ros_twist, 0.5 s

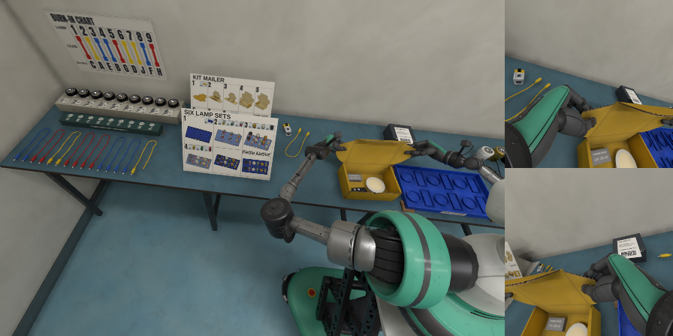R 591 -132 973, 6 86 -51, 99 -11 -7, 0, tips 16 41 124, 24 53 125, 2 52 126, -12 52 121, -27 50 109. L 573 156 970, 11 -86 -50, -98 -17 7, 0, tips 16 -39 123, 20 -51 125, 5 -51 123, -12 -50 121, -27 -49 109. Base. Camera -142 527 1746, 58 2 -82, 10 -99 5

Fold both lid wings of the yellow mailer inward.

right_twist: {linear: {x: 0.000, y: 0.000, z: 0.000}, angular: {x: 0.00, y: 0.00, z: 0.00}}
right_gripper: {position: 0.000}
right_thumb: {thumb_x: 0.000, thumb_y: 0.000, thumb_z: 0.000}
right_index: {index_x: 0.000, index_y: 0.000, index_z: 0.000}
right_middle: {middle_x: 0.000, middle_y: -0.002, middle_z: -0.002}
right_ring: {ring_x: 0.000, ring_y: 0.000, ring_z: 0.000}
right_little: {little_x: 0.001, little_y: -0.003, little_z: 0.000}
left_twist: {linear: {x: 0.001, y: 0.000, z: 0.002}, angular: {x: 0.00, y: 0.00, z: 0.00}}
left_gripper: {position: 0.000}
left_thumb: {thumb_x: 0.000, thumb_y: 0.000, thumb_z: 0.000}
left_index: {index_x: 0.000, index_y: 0.000, index_z: 0.000}
left_middle: {middle_x: 0.000, middle_y: 0.000, middle_z: 0.000}
left_ring: {ring_x: 0.000, ring_y: 0.000, ring_z: 0.000}
left_little: {little_x: 0.000, little_y: 0.000, little_z: 0.000}
cmd_vel: {linear: {x: 0.000, y: 0.000}, angular: {z: 0.000}}
